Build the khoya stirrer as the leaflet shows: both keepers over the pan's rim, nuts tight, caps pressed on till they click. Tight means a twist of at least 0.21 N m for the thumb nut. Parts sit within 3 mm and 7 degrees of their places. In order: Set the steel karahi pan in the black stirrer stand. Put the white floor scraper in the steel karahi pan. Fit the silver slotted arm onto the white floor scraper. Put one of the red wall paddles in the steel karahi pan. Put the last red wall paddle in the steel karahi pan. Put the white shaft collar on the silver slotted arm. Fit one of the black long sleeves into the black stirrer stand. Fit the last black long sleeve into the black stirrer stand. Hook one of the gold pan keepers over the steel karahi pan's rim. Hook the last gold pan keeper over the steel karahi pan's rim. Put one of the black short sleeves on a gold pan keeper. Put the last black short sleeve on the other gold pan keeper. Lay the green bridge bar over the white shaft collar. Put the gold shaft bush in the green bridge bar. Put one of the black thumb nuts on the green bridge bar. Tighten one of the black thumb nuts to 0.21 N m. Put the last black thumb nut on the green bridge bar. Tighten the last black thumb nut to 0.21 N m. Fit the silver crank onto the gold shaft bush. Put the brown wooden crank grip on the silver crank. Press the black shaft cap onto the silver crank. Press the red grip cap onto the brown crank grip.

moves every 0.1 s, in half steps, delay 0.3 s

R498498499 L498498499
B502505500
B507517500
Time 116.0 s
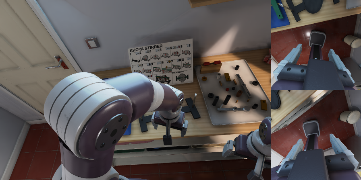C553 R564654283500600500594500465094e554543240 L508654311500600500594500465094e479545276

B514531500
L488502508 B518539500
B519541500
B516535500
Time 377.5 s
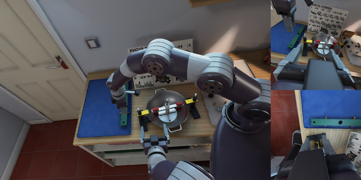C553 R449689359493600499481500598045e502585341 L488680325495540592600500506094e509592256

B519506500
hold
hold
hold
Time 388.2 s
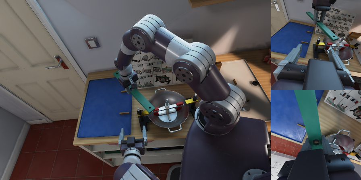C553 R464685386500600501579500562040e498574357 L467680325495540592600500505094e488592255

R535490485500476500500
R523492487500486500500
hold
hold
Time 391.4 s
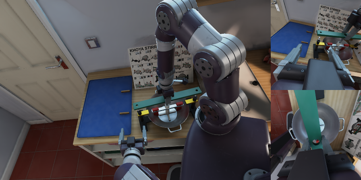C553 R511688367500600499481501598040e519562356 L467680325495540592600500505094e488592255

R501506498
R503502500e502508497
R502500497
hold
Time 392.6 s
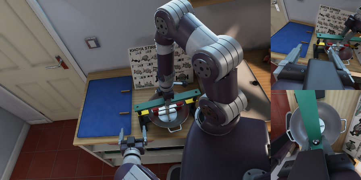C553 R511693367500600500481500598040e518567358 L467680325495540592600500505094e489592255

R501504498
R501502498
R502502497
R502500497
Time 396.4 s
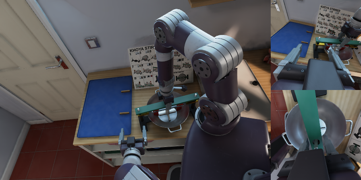C553 R511702367500600500481500598052e516575360 L467680325495540592600500505094e488592255

R504446495
R504448495500500500495
R502458497
R500472497
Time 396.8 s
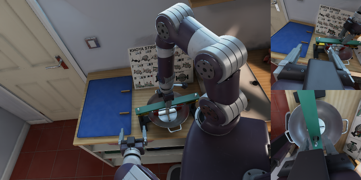C553 R511695367500600500481500598055e519568357 L467680325495540592600500505094e488592255

R500486497
hold
hold
hold
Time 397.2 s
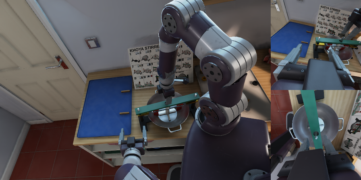C553 R512686367500600500481500598050e522561352 L467680325495540592600500505094e489592255

hold
B497499500
B486496500
B472492501
B459488501
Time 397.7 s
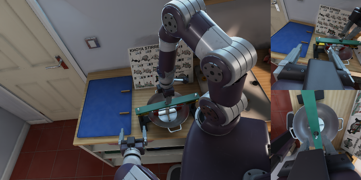C553 R512686367500600500481500598050e522561352 L467680325495540592600500505094e489592255

B450485501
R510496500 B445484500
B445484500
B451486501
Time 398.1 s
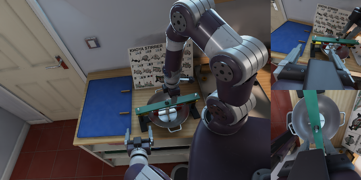C553 R521686367500600500480500598050e534561352 L477680324495540592600500506094e500592254

B459488501
B472492500
B486496500
hold
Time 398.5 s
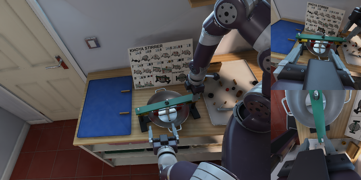C553 R547685367499600500480500598050e557561352 L503679325494540592600501506094e523592255

hold
hold
hold
hold
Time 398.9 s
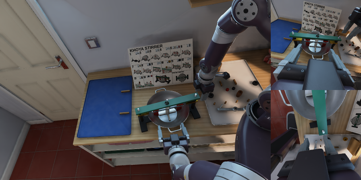C553 R555685367499600500480500598050e565561352 L511679325494540592600501506094e531592255

hold
hold
hold
hold
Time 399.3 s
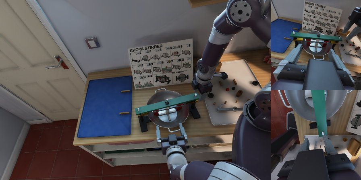C553 R554685367500600500480500598050e565561352 L510680325494540592600500506094e531592255

R505502507500502500500
R513504518500506500500
R524508534500510500500
R531514551500514500503
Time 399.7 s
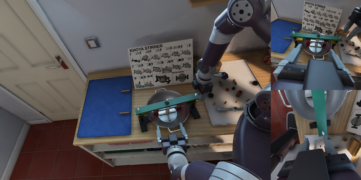C553 R554685367500600500480500598050e565561352 L510680325494540592600500506094e531592255

R540518562500518500500
R543518571503522500500
R545518575503522500495
R541520574501524498500
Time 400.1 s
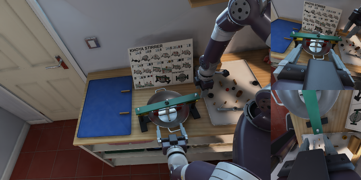C553 R558688375500600499487501599050e568564358 L510680325494540592600500506094e531592255

R539526570501526498500
R536530567503528500505
R531536563503530500500
R527540560501532498500
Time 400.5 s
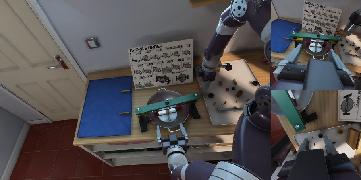C553 R566692391499600499503501600053e574570368 L510680325494540592600500506094e531592255

R523538557501532498500
R523536557503532500500
R525536558503532500500
R526538557503532500500
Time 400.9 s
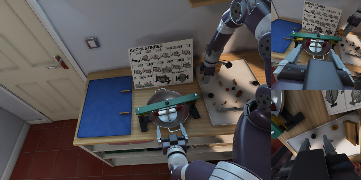C553 R573700405500600499525501597048e579579377 L510680325494540592600500506094e531592255

R523538554503526500500
R521538547503518500500
R514538537503512500500
R509538530
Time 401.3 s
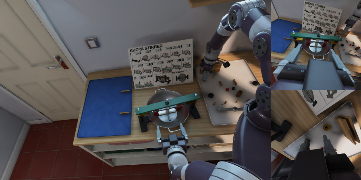C553 R578709417500600499547501588048e582590384 L510680325494540592600500506094e531592255

R507536521
R503532515
R501526506
R500522500
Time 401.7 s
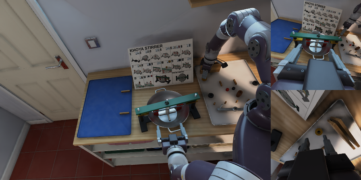C553 R581718426500600499555501583048e585601389 L510680325494540592600500506094e531592255

R500518500
R500516500
R500510500
R500506497
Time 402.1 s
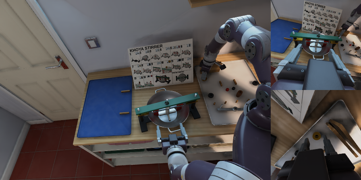C553 R581724428500600500555500583048e585608390 L510680325494540592600500506094e531592255

hold
R501498498
hold
hold
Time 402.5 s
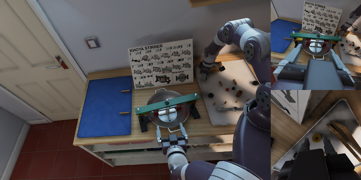C553 R581727429500600500555500583048e585611390 L510680325494540592600500506094e531592255

R502500497500500500503
R504502498500500500497
R506506499
R506510499
R502514497
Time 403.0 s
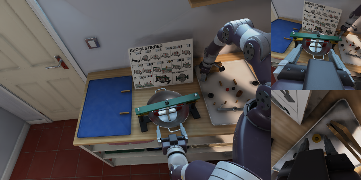C553 R581728429500600500555500583051e585611391 L510680325494540592600500506094e531592255

R501514498
R501512498
R501506498
hold
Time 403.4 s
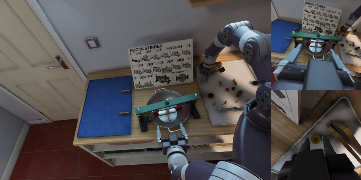C553 R582730429500600500555500583045e585614391 L510680325494540592600500506094e531592255

hold
R501498496500500500460
R501498496500500500460
R500498497500500500467
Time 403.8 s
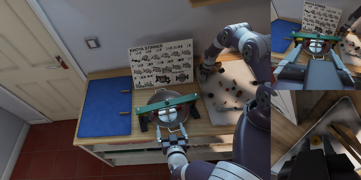C553 R582732429500600500555500583045e585616391 L510680325494540592600500506094e531592255

hold
R501498498
hold
hold
R501488498
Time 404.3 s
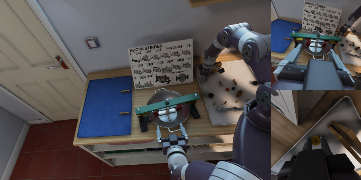C553 R582732429500600500555500584033e585616391 L510680325494540592600500506094e531592255

R501474498
R500456497
R498440496
R493428489500498500500
R489422481500494500500
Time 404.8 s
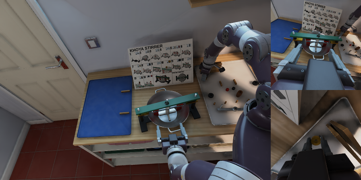C553 R582729429500600500555500583033e585614391 L510680325494540592600500506094e531592255

R481426467497490500500
R471432456497486500500
R461438446497482500500
R457444442500480500500
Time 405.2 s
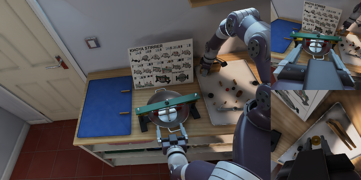C553 R580714426500600501553499585033e584600388 L510680325494540592600500506094e531592255

R455446438500480500500
R453444437497480500500
R452448439497480500500
R448454440497478500500
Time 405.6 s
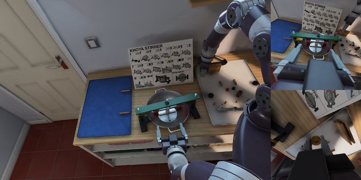C553 R572702416500600501541499591033e579585382 L510680325494540592600500506094e531592255

R441462443497478500500
R437470444499480502500
R431474445499480502500
R428476445499478502500
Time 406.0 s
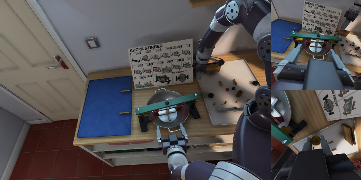C553 R561691403500600500527499596033e572574372 L510680325494540592600500506094e531592255

R428478445499478502500
R428478445499478502500
R427478444499478502500
R426478446499478502500
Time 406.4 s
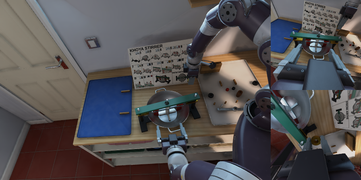C553 R546686392500600501512499599033e564568364 L510680325494540592600500506094e531592255

R429478448499480502500
R433480449499480502500
R439484451500482500500
R447490458500486500500
